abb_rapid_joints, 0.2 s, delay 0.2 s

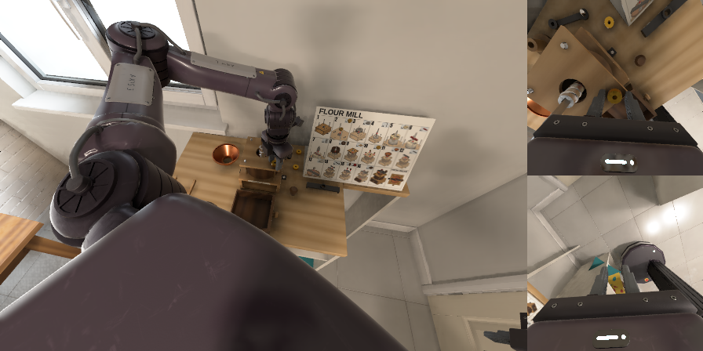R joints 126 77 -135 123 -78 1 34, 365 -339 212, 0 0 -100, -99 -17 0, 26. L joints 102 60 -118 106 -72 1 -61, 446 304 173, 0 0 -100, -27 -96 0, 35. Torso joints 871. Base. Head 43 56. Camera 108 48 720, 41 38 -83, 68 -74 0
T_ROB_R: MoveAbsJ [125.8,77.3,-134.7,123.5,-77.9,0.9,33.8], vmax, fine, tool0;
T_ROB_R: g_MoveTo 25.6;
T_ROB_L: MoveAbsJ [102.2,60.4,-117.9,106.0,-71.7,1.1,-61.1], vmax, fine, tool0;
T_ROB_L: g_MoveTo 35.4;
Set_torso [870.8];
Set_base [0.0,0.0,0.0];
Set_head [42.6,56.0];

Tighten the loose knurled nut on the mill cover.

T_ROB_R: MoveAbsJ [126.4,77.5,-134.4,123.7,-78.7,1.4,33.9], vmax, fine, tool0;
T_ROB_L: MoveAbsJ [100.1,61.2,-114.2,106.0,-73.6,0.4,-12.4], vmax, fine, tool0;
Set_torso [866.1];
Set_base [-0.1,0.0,0.0];
